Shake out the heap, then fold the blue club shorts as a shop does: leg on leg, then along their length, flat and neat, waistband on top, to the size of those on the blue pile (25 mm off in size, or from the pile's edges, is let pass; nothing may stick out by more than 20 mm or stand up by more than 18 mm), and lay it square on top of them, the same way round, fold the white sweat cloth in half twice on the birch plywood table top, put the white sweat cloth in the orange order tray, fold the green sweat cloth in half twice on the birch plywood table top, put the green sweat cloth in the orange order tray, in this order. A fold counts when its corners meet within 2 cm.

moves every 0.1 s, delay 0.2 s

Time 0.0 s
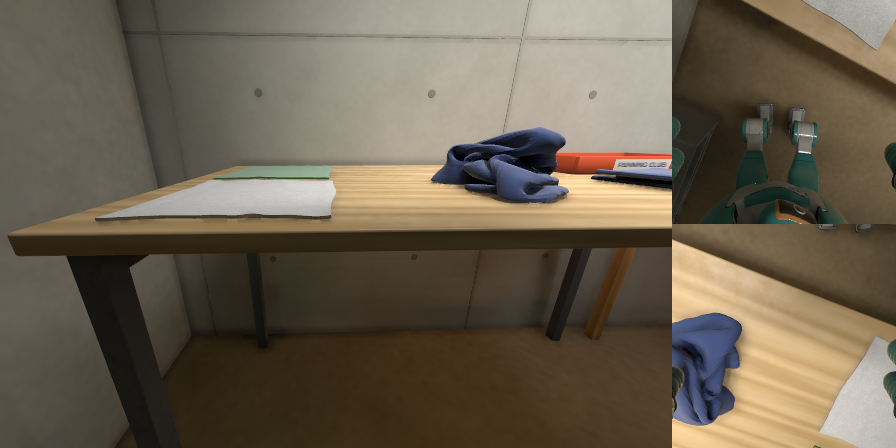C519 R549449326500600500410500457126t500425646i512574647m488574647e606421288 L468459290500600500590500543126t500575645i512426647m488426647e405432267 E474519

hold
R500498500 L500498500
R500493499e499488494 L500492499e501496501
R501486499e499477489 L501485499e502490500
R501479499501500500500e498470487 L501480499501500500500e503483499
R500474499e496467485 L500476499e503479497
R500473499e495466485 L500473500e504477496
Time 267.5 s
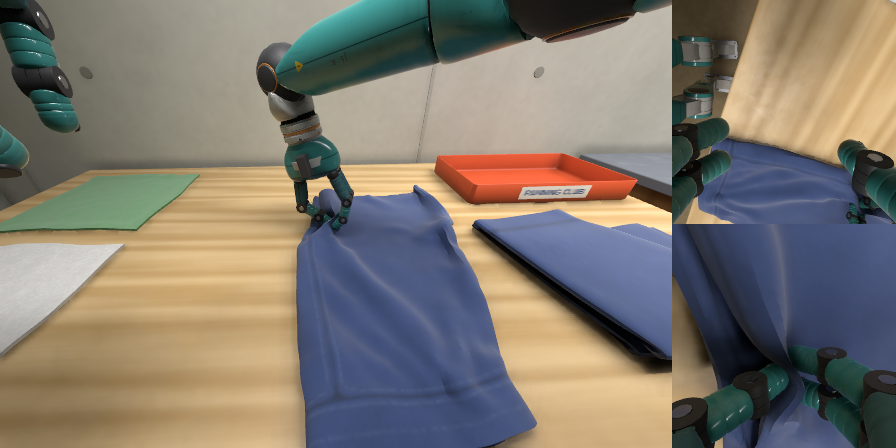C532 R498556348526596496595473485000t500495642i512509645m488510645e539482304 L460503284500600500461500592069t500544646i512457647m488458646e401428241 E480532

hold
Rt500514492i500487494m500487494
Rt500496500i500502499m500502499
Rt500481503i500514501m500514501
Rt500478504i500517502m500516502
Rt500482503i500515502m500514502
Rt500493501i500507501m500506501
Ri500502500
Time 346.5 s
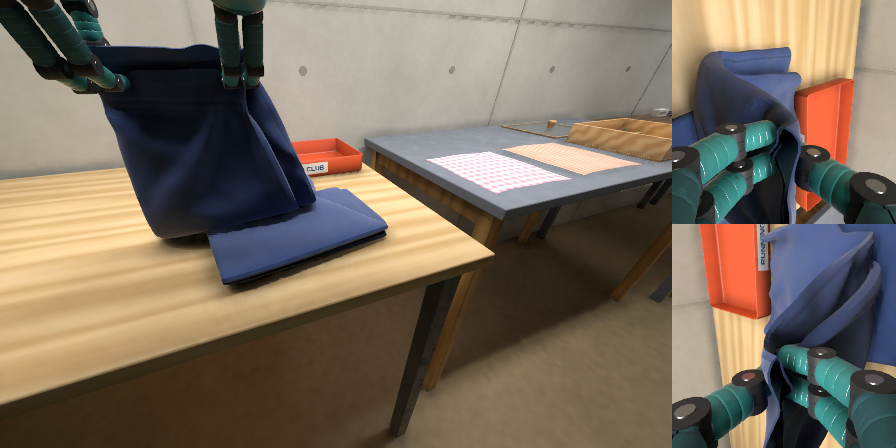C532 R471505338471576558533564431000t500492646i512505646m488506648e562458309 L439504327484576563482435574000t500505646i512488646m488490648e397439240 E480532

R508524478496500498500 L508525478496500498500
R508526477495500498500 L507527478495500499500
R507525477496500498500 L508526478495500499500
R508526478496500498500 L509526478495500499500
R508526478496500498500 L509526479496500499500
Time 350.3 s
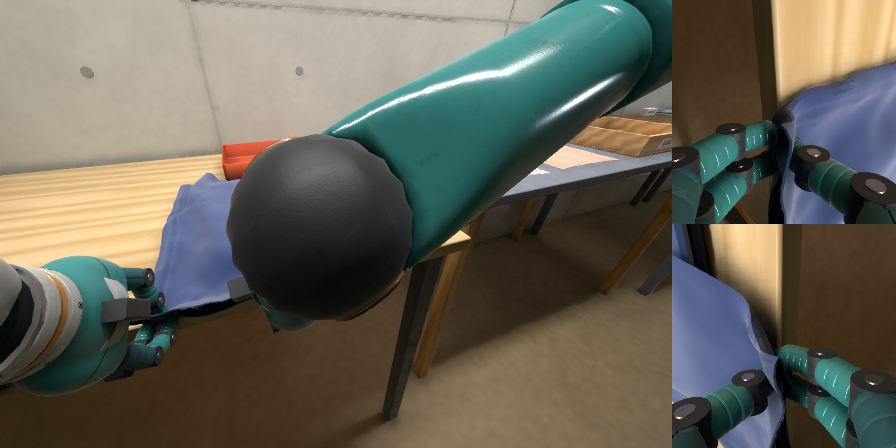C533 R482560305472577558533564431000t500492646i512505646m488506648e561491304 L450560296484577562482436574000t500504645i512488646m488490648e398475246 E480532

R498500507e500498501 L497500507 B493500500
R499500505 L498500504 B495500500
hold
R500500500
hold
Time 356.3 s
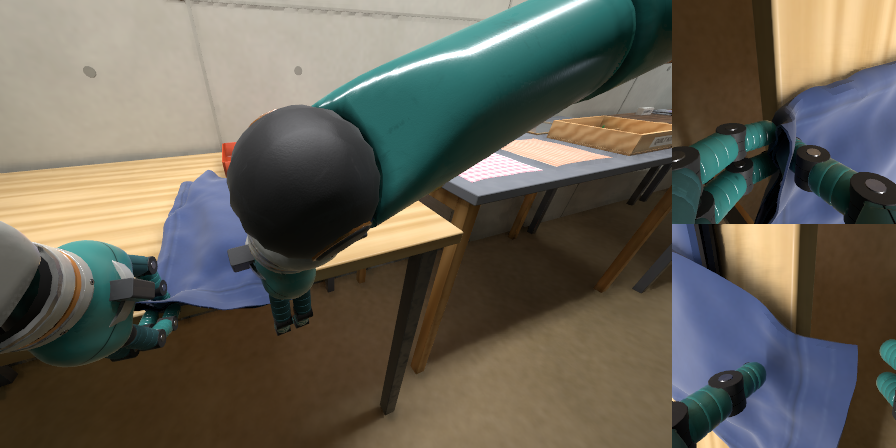C532 R480560311472577557534564431072t500480645i512569647m488569647e561489306 L449559300484577562482436574000t500504645i512488646m488490648e398473247 E480532

R499508496
R500505498
hold
hold
hold
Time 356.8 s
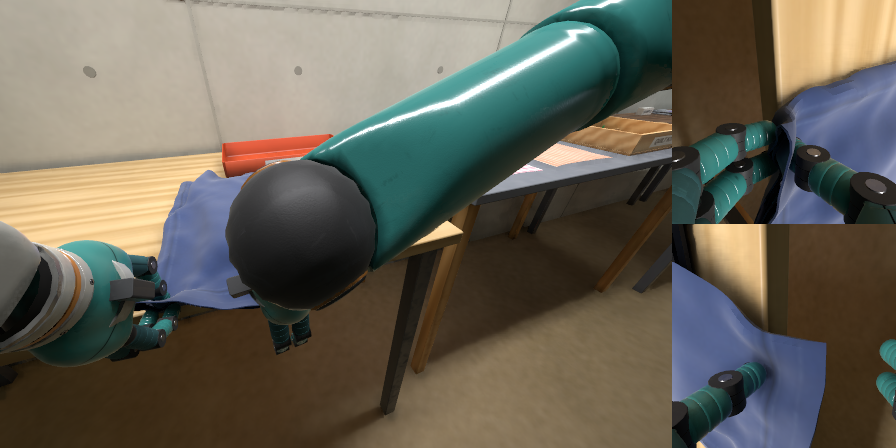C532 R480563310472577558534564431072t500480645i512569647m488569647e560492305 L449559300484577562482436574000t500504645i512488646m488490648e398473247 E480532

Ri500491500m500492500
R500500500i500488500m500488500
Ri500488500m500489500
Ri500489500m500489500
Ri500488500m500489500
Ri500488500m500489500
Ri500488500m500489500
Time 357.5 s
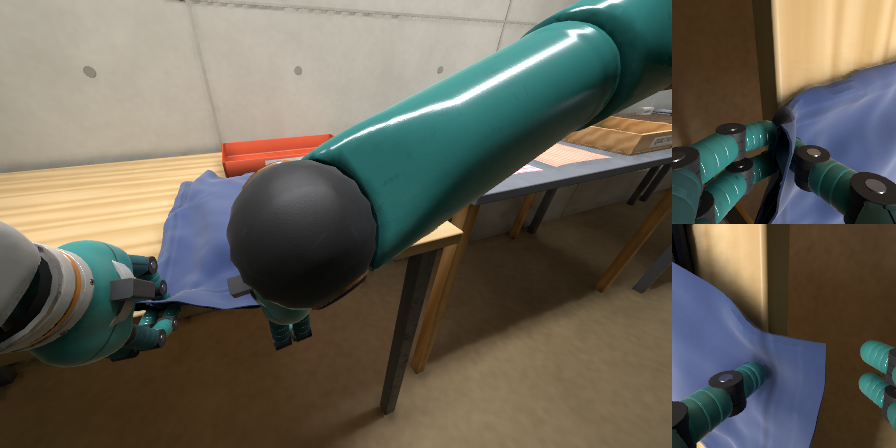C532 R480563310472577558534564431057t500480646i512553647m488554647e560492305 L449559300484577562482436574000t500504645i512488646m488490648e398473247 E480532

Ri500488500m500488500
Ri500488500m500488500
Ri500488500m500488500
Ri500488500m500488500
Ri500488500m500488500
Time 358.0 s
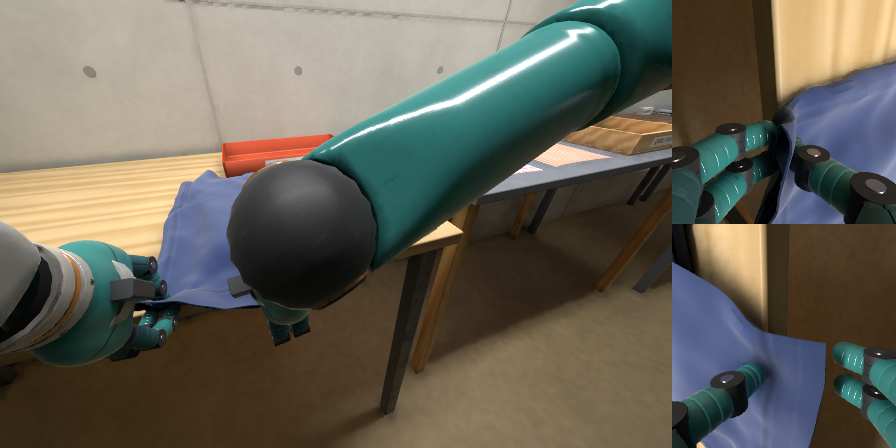C532 R480563310472577558534564431039t500480645i512535647m488537647e560492305 L449559300484577562482436574000t500504645i512488646m488490648e398473247 E480532

Ri500493500
Rt500510497i500496498m500495498
Rt500519494i500490497m500490497
Rt500521492i500488496m500488496
Rt500513495i500491498m500491498
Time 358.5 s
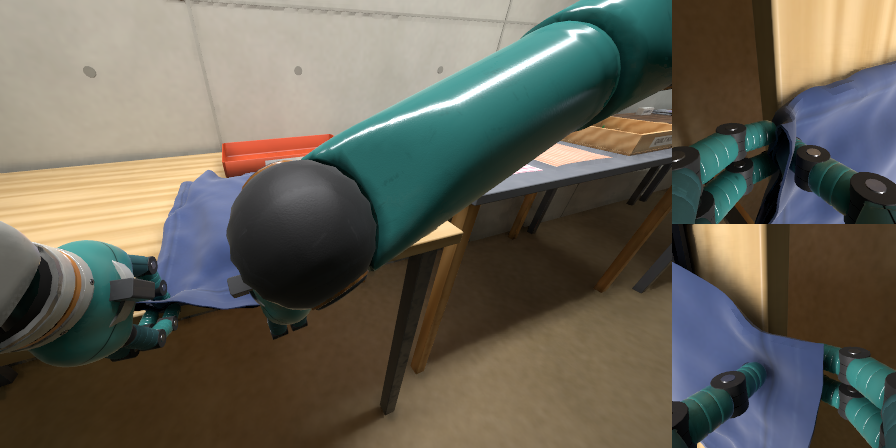C532 R480563310472577558534564431016t500488643i512521645m488522645e560492305 L449559300484577562482436574000t500504645i512488646m488490648e398473247 E480532

Rt500504500i500497500m500497500
Rt500499502i500500501m500500501
Rt500498503i500501501m500501501
Rt500498502m500501501
Rt500498502i500501501
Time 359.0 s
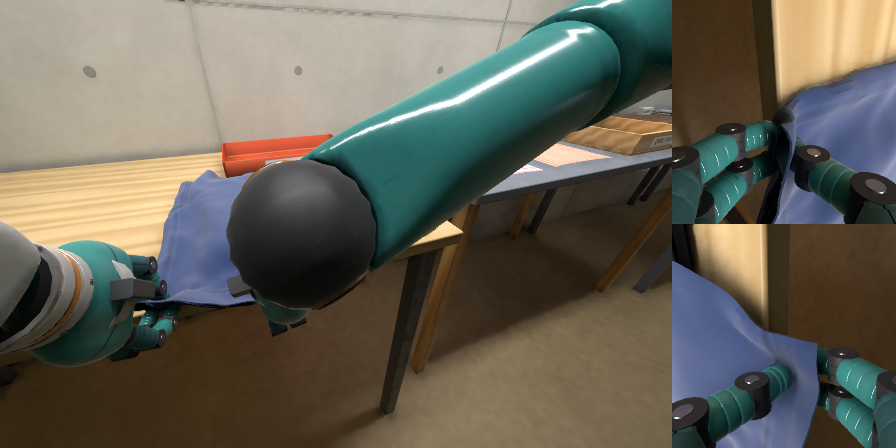C532 R480563310472577558534564431003t500496642i512516645m488517645e560492305 L449559300484577562482436574000t500504645i512488646m488490648e398473247 E480532

Rt500498502m500501501
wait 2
R500497500
R499494501
R499493502
R500494501t500499500
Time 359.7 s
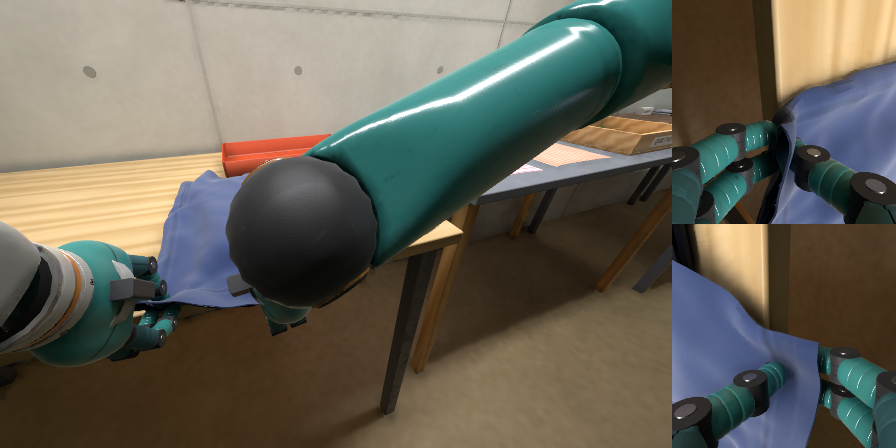C532 R480562310472577558534564431007t500494645i512517646m488519647e560491305 L449559300484577562482436574000t500504645i512488646m488490648e398473247 E480532

hold
R499499500
hold
hold
hold
R500497500e499495501
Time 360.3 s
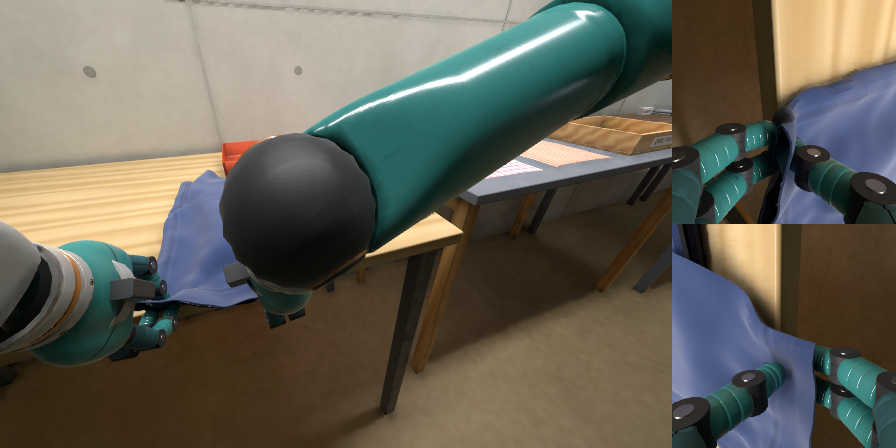C532 R480560310472577558534564431008t500493645i512517646m488519647e560490306 L449559300484577562482436574000t500504645i512488646m488490648e398473247 E480532

R501494499
R501493499
R500494499
hold
hold
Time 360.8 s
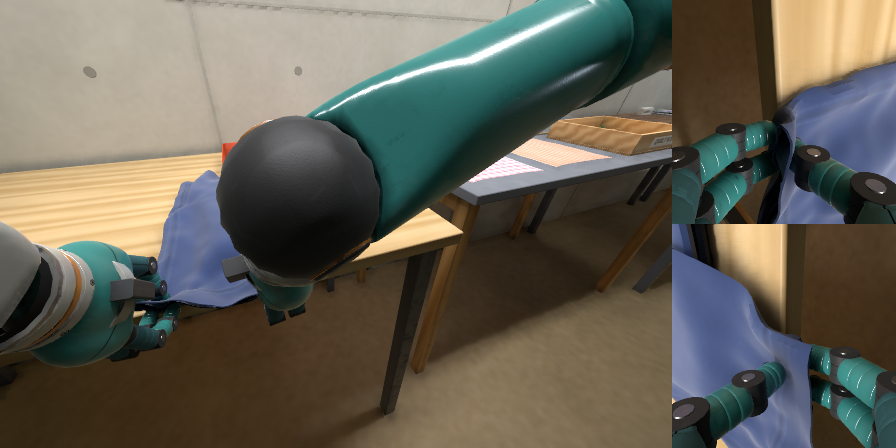C532 R480557310472577558534564431008t500493645i512517646m488519647e560488306 L449559300484577562482436574000t500504645i512488646m488490648e398473247 E480532

R500500500
hold
Rt500502500i500498500m500498500
Rt500511495i500491497m500491497
Rt500521488i500483493m500483493
Rt500526483i500478490m500478490
hold
Rt500522485
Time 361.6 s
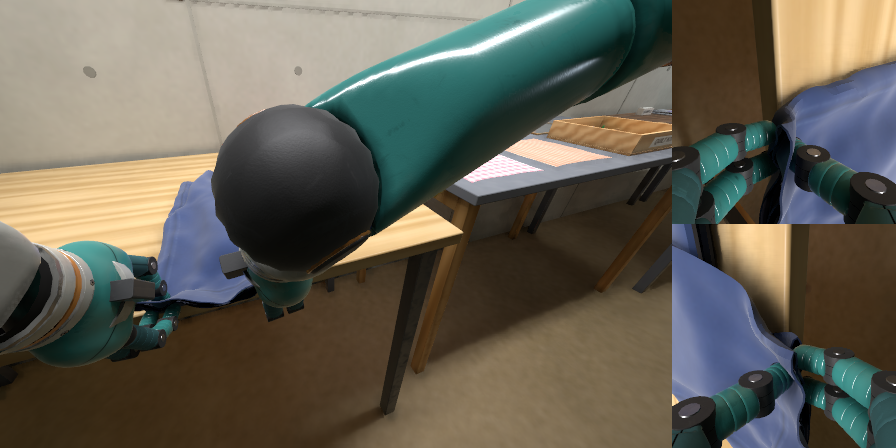C532 R480557310472577558534564431000t500499642i512512644m488513645e560488306 L449559300484577562482436574000t500504645i512488646m488490648e398473247 E480532

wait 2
R500499502
R499497505
R498496509
R497497512
R497499513
R497501512
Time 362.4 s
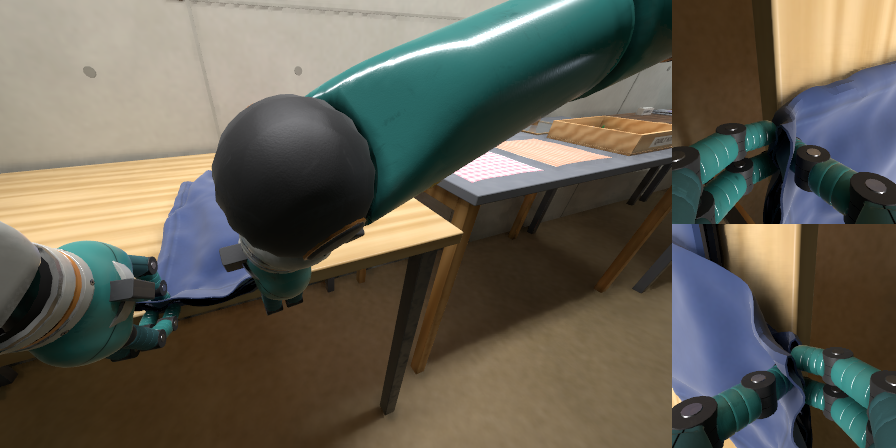C532 R479556312472577558534564431000t500500642i512512644m488513645e561487307 L449559300484577562482436574000t500504645i512488646m488490648e398473247 E480532

R497502509
R498503506
R499502503
hold
R500500501
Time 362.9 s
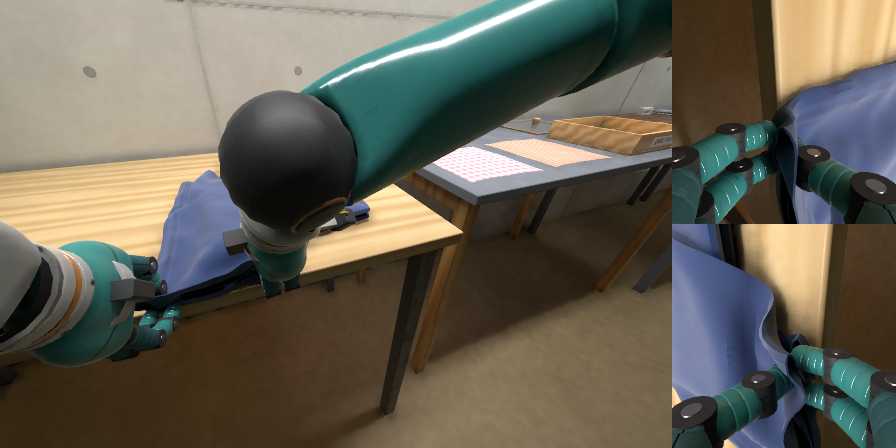C532 R478557317472577557534564431000t500500642i512512644m488513645e561487307 L449559300484577562482436574000t500504645i512488646m488490648e398473247 E480532

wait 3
Rt500519488i500483493m500483493
Rt500505496i500491497m500491497
Rt500489502i500501501m500501501
Rt500483503i500505502m500504502
Rt500482503i500506502m500506502
Rt500489502
Rt500497500m500504501
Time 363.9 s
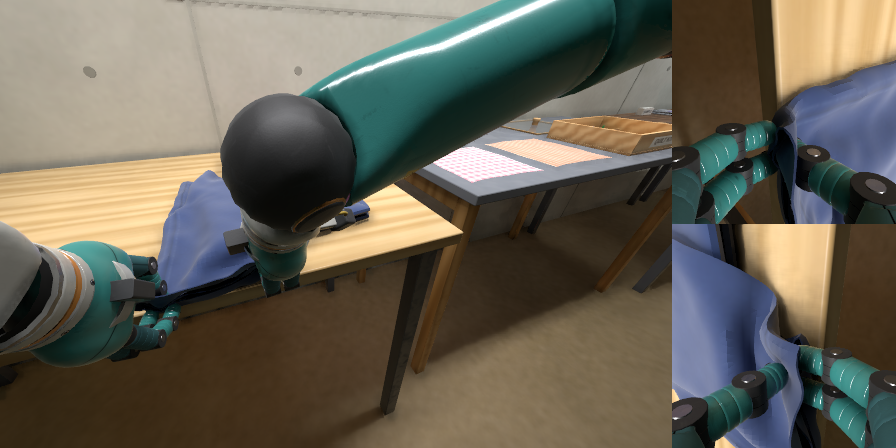C532 R478557318472577558534564431010t500487644i512514646m488515646e561487307 L449559300484577562482436574000t500504645i512488646m488490648e398473247 E480532

Rt500501500m500501501
Ri500499500m500499500
Ri500499500
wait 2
R500498499
R500495498i500501500
R500493498
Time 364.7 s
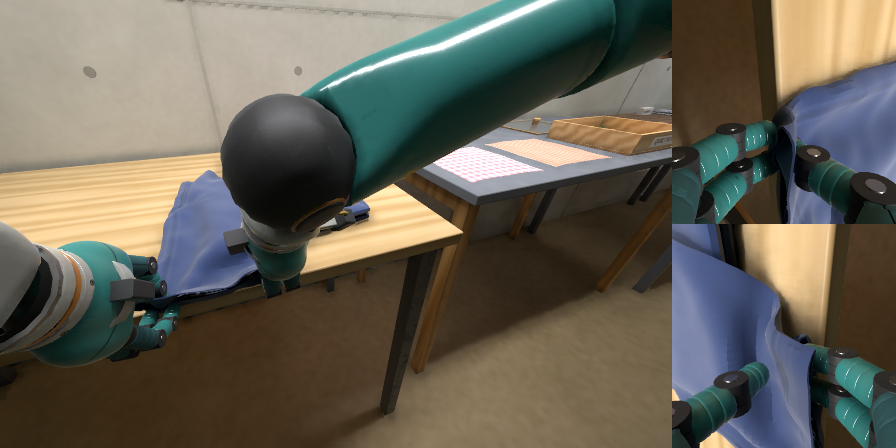C532 R478557317472577557534564431018t500482645i512516647m488517647e561487307 L449559300484577562482436574000t500504645i512488646m488490648e398473247 E480532

R500494499e499493502
R500494499
R500494498
hold
hold
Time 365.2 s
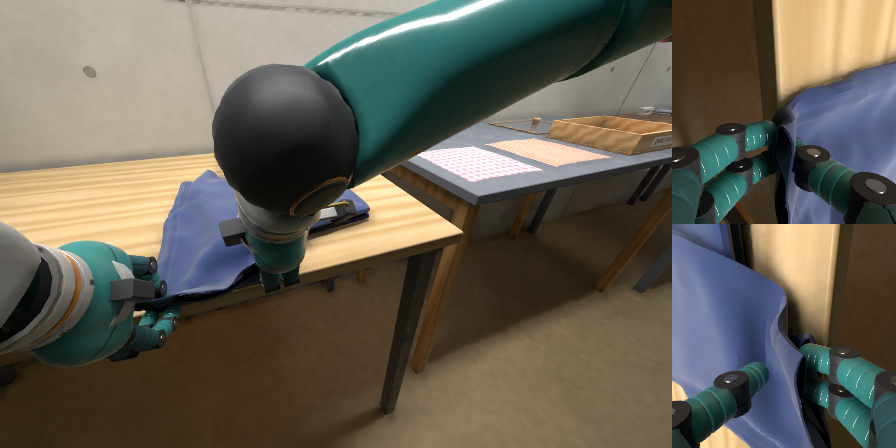C532 R478553316472577558534564431018t500482645i512517647m488517647e561484307 L449559300484577562482436574000t500504645i512488646m488490648e398473247 E480532

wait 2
Rt500501500i500498500m500498500
Rt500504500i500495500m500495500
Rt500504500m500495500
Rt500504500i500495500m500494500
Rt500504500i500495500m500494500
Rt500504500i500495500m500494500
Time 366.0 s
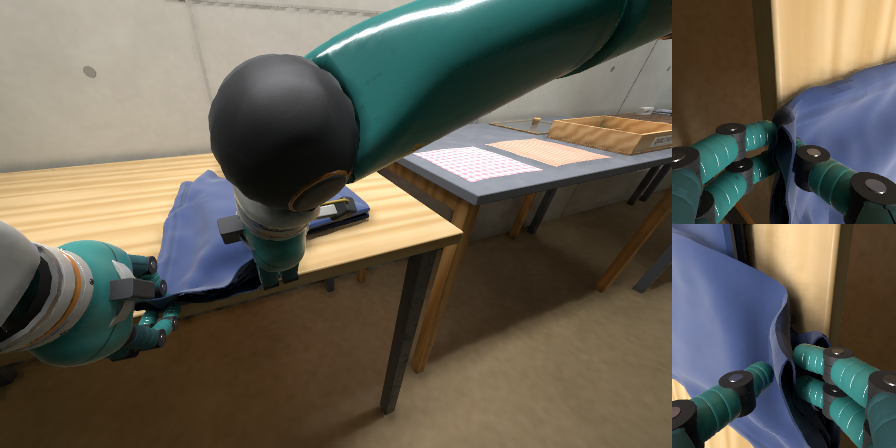C532 R478553316472577558534564431010t500486645i512513647m488513647e561484307 L449559300484577562482436574000t500504645i512488646m488490648e398473247 E480532

Rt500504501i500495500m500494500
R500499501t500504500i500494499m500494499
Rt500505500i500494500m500493499
Rt500506499m500493499
Rt500504499i500494499
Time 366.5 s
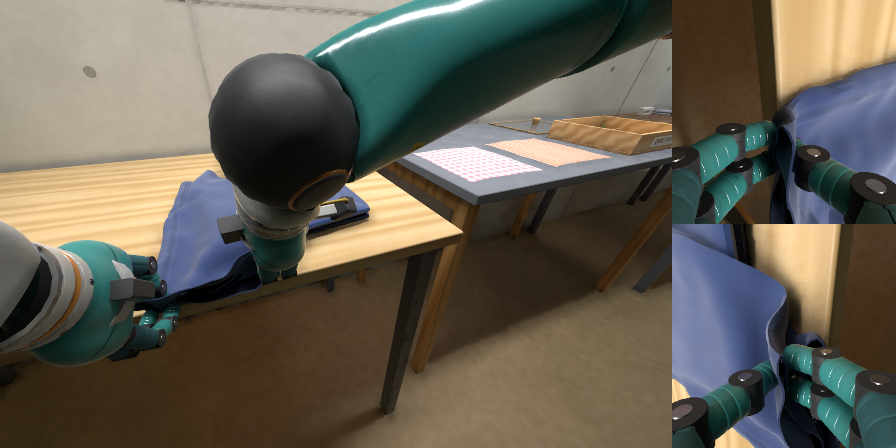C532 R478553317472577558534564431000t500490646i512507647m488506647e561484307 L449559300484577562482436574000t500504645i512488646m488490648e398473247 E480532

Rt500511495i500491496m500491496
Rt500523488i500482491m500482491
Rt500532480i500475486m500475485
R499501501t500533478i500474484m500474484
R499501503i500474485
R499501505t500532479
R500501507
R500503508
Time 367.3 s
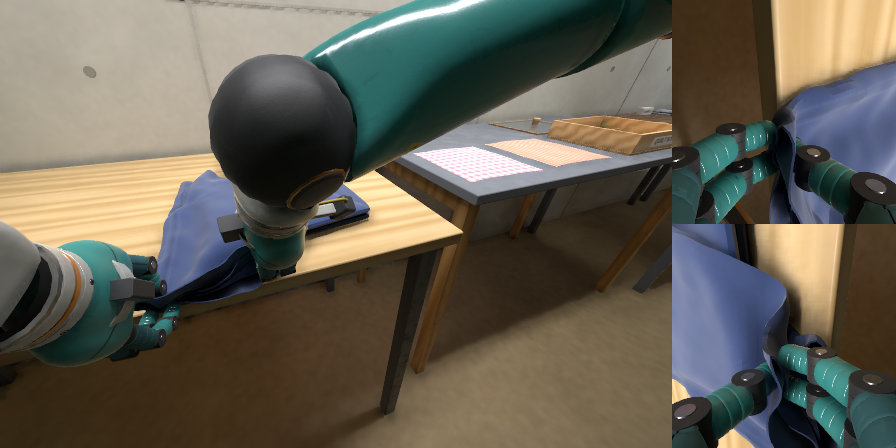C532 R477553318472577558534564431000t500491646i512505647m488504647e561484307 L449559300484577562482436574000t500504645i512488646m488490648e398473247 E480532

R500506508
R500507506 Lt500483491i500510496m500517493
R501507504 Lt500480489i500513495m500520491
R501506503 Lt500477486i500515493m500522489
Lt500475484i500517492m500524488
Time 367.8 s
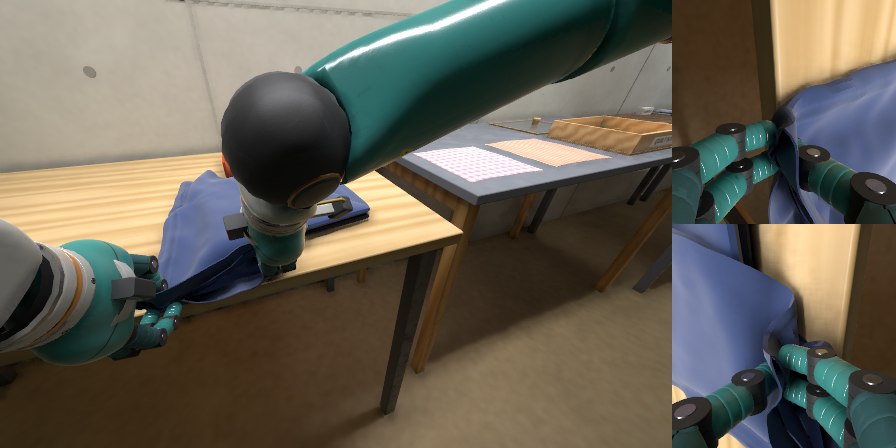C532 R477556321471577557534564431000t500491646i512505647m488504647e561485307 L449559300484577562482436574000t500504646i512488646m488491648e398473247 E480532

Lt500472481i500519491m500526486
Lt500471480i500521490m500528485
hold
Li500520490
R502501500t500528482i500479487m500479487
R502501499t500512492i500493494m500494494
R502501498t500494499i500509499m500510499
R502501497t500488500i500513500m500514500
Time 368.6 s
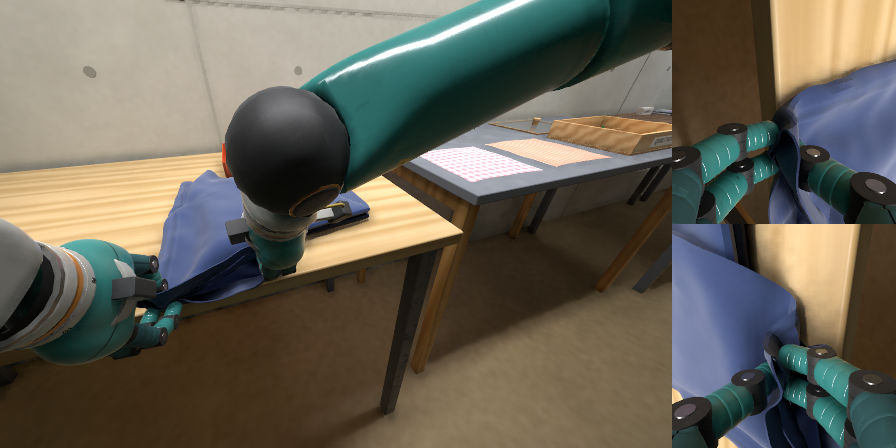C532 R477556320471577557534564431000t500492646i512506647m488505647e561486307 L449559300484577562482436574000t500504645i512489645m488491648e398473247 E480532

Rt500486501i500515501m500515501
R500500499t500491501i500509501 Lt500476485i500516493m500523488
Rt500498500i500503500m500506500 Lt500481489i500511495m500518491
Rm500501500 Lt500486492i500507497m500515493
Rm500499500
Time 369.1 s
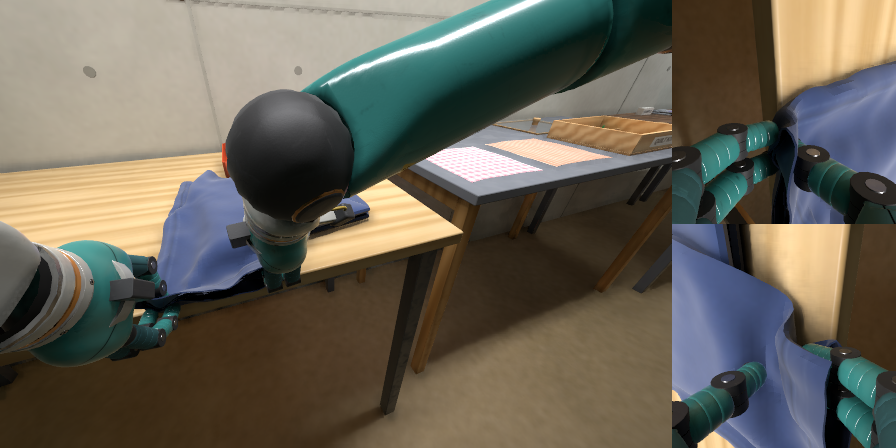C532 R477556320472577558534564431024t500479646i512519647m488520646e561486307 L449559300484577562482436574000t500504645i512488645m488491648e398473247 E480532

Rm500498500 Li500508497
R500499497
R501499493
R502498489
R504497486
R505495486e500497500
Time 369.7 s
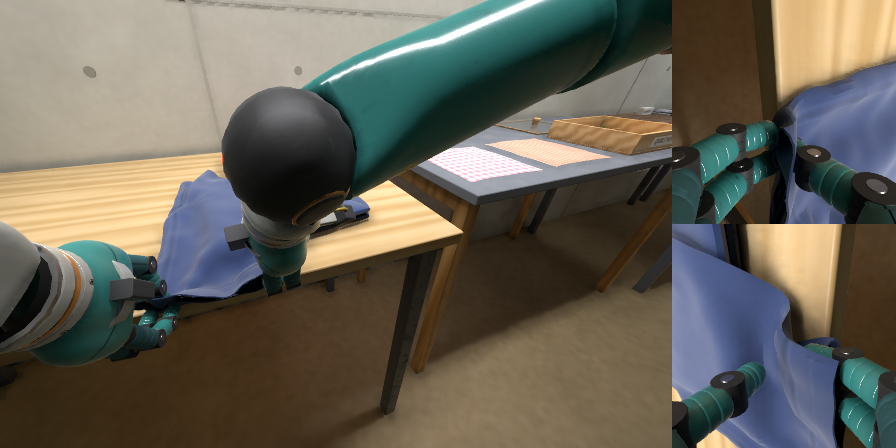C532 R478556316472577557534564431022t500480645i512519646m488519646e561486307 L449559300484577562482436574000t500505645i512488646m488491648e398473247 E480532

R506494487e500496501
R505494490e501497501
R504497492
R502497496
hold
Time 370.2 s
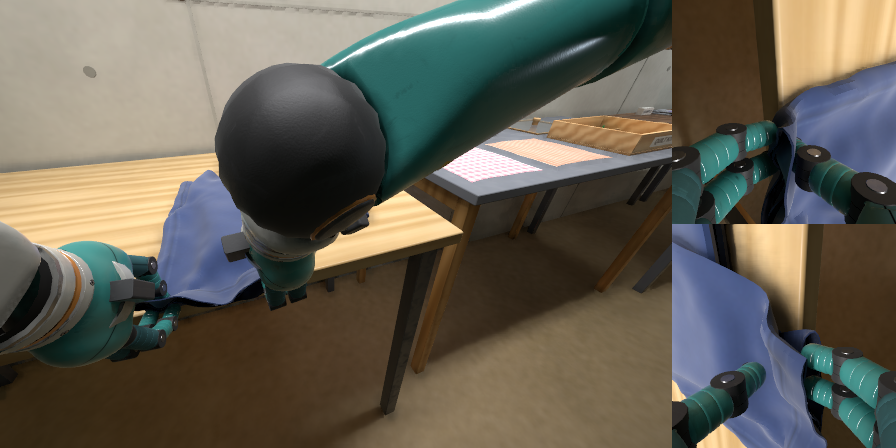C532 R480553311472577558534564431022t500480645i512519646m488519646e562485307 L449559300484577562482436574000t500505645i512488646m488491648e398473247 E480532

hold
R500501499t500496500i500504500m500504500 L500501500
R500502497t500488500i500512500m500512500 L500501501t500493496i500503499m500508496
R501502497t500487500i500513500m500513500 L500502501t500511500i500492501m500492499
R501501497i500510500 Lt500524500i500483501m500481499
R501501497 L500502501t500526500i500482501m500479499
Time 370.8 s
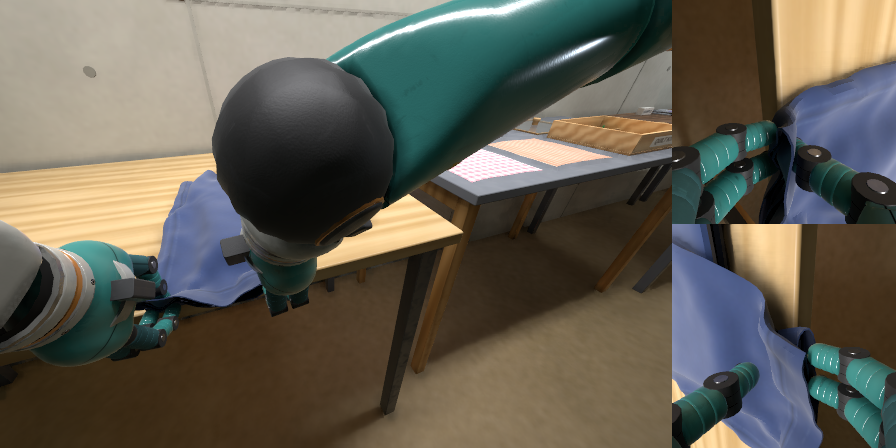C532 R481553309472577558534564431041t500470646i512528647m488528646e561486307 L449559300484577562482436574002t500507645i512486646m488489647e398473247 E480532

R501501497 Lt500519500i500488500
L499501500t500508500m500493500
Lt500502500
hold
hold
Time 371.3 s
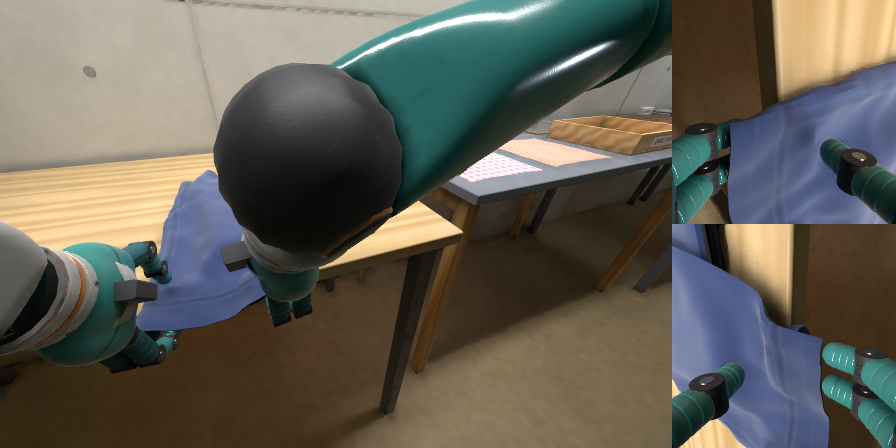C532 R481554308472577558534564431050t500466645i512533646m488533646e562486307 L449560300484577562482436574046t500532645i512469646m488469647e398473247 E480532

R501501499 L501499498
R502502497 L502499495
R503503495 L503497491
R503503493 L504497489
R504503492 L504497488
R504504493 L504497488
